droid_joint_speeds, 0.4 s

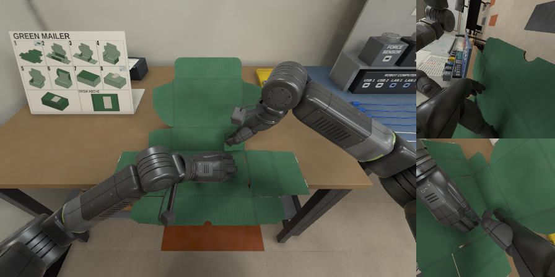R joints 81 33 -60 104 72 -102 30, 474 -123 858, -35 -23 -91, 76 49 -42, 41, tips 54 91 68, 26 144 96, 4 149 108, -18 144 98, -39 125 84. L joints 50 27 -53 121 42 -66 -33, 466 -13 794, 58 -6 -81, 3 100 -5, 92, tips 10 6 124, 19 -102 125, 4 -100 125, -13 -102 122, -28 -100 104. Torso joints 180. Base. Head 0 37. Camera 162 0 1262, 69 0 -73, 0 -100 0

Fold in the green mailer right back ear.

[0.08, 0.21, -0.05, 0.12, 0.20, 0.12, -0.34, 0.57, 0.006, 0.000, 0.001, 0.000, 0.003, -0.006, -0.002, 0.009, -0.011, 0.000, 0.000, 0.000, 0.000, 0.000, 0.000, 0.01, 0.00, 0.00, 0.01, 0.00, -0.01, 0.01, 0.06, 0.000, 0.000, 0.000, 0.000, 0.000, 0.000, 0.000, 0.000, 0.000, 0.000, 0.000, 0.000, 0.000, 0.000, 0.000, -0.003, 0.000, 0.000, 0.000, 0.00, 0.00]
